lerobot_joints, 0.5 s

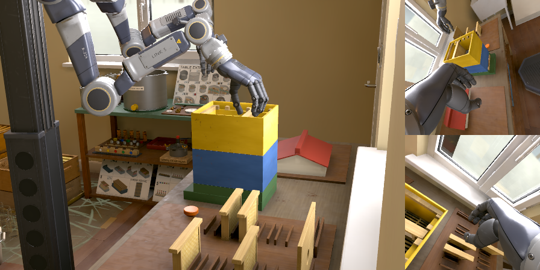R joints -5 23 -2 95 -10 -79 20, 560 -178 317, 6 4 -100, 97 -25 5, 29, tips 15 24 125, 21 68 126, 4 69 126, -12 69 122, -28 71 109. L joints 77 47 -63 92 82 -101 -70, 401 315 348, 0 -1 -100, -23 97 -1, 33, tips 15 -23 125, 21 -71 125, 4 -71 125, -12 -71 121, -27 -73 109. Torso joints 844. Base. Camera 557 -1384 605, -9 95 -28, 100 9 -2
{"right_j1.pos": -4.5, "right_j2.pos": 22.7, "right_j3.pos": -1.5, "right_j4.pos": 95.3, "right_j5.pos": -10.1, "right_j6.pos": -79.3, "right_j7.pos": 19.9, "right_grip.pos": 31, "right_thumb_x.pos": 14.9, "right_thumb_y.pos": 24.5, "right_thumb_z.pos": 124.6, "right_index_x.pos": 21.0, "right_index_y.pos": 68.5, "right_index_z.pos": 125.8, "right_middle_x.pos": 4.2, "right_middle_y.pos": 69.3, "right_middle_z.pos": 125.9, "right_ring_x.pos": -12.2, "right_ring_y.pos": 69.5, "right_ring_z.pos": 121.6, "right_little_x.pos": -27.5, "right_little_y.pos": 70.9, "right_little_z.pos": 109.1, "left_j1.pos": 76.8, "left_j2.pos": 47.2, "left_j3.pos": -62.7, "left_j4.pos": 92.4, "left_j5.pos": 82.1, "left_j6.pos": -101.4, "left_j7.pos": -70.0, "left_grip.pos": 34, "left_thumb_x.pos": 14.9, "left_thumb_y.pos": -23.1, "left_thumb_z.pos": 124.7, "left_index_x.pos": 21.0, "left_index_y.pos": -70.7, "left_index_z.pos": 125.4, "left_middle_x.pos": 3.9, "left_middle_y.pos": -71.2, "left_middle_z.pos": 125.5, "left_ring_x.pos": -12.2, "left_ring_y.pos": -71.4, "left_ring_z.pos": 121.4, "left_little_x.pos": -27.3, "left_little_y.pos": -72.9, "left_little_z.pos": 109.4, "t1.pos": 843.5, "forward.pos": 0.0, "left.pos": 0.0, "turn_left.pos": 0.0}

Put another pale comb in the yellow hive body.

{"right_j1.pos": 6.2, "right_j2.pos": 22.0, "right_j3.pos": 3.8, "right_j4.pos": 89.0, "right_j5.pos": -1.6, "right_j6.pos": -70.8, "right_j7.pos": 5.1, "right_grip.pos": 31, "right_thumb_x.pos": 15.1, "right_thumb_y.pos": 23.7, "right_thumb_z.pos": 124.6, "right_index_x.pos": 21.0, "right_index_y.pos": 68.4, "right_index_z.pos": 125.9, "right_middle_x.pos": 4.3, "right_middle_y.pos": 69.9, "right_middle_z.pos": 125.9, "right_ring_x.pos": -12.2, "right_ring_y.pos": 69.6, "right_ring_z.pos": 121.6, "right_little_x.pos": -27.9, "right_little_y.pos": 70.2, "right_little_z.pos": 109.1, "left_j1.pos": 76.7, "left_j2.pos": 47.2, "left_j3.pos": -62.7, "left_j4.pos": 92.5, "left_j5.pos": 82.1, "left_j6.pos": -101.4, "left_j7.pos": -70.0, "left_grip.pos": 34, "left_thumb_x.pos": 15.0, "left_thumb_y.pos": -23.1, "left_thumb_z.pos": 124.8, "left_index_x.pos": 20.9, "left_index_y.pos": -70.8, "left_index_z.pos": 124.7, "left_middle_x.pos": 3.9, "left_middle_y.pos": -71.3, "left_middle_z.pos": 125.5, "left_ring_x.pos": -12.2, "left_ring_y.pos": -71.5, "left_ring_z.pos": 121.4, "left_little_x.pos": -27.4, "left_little_y.pos": -73.0, "left_little_z.pos": 109.4, "t1.pos": 843.5, "forward.pos": -0.1, "left.pos": 0.1, "turn_left.pos": 0.0}
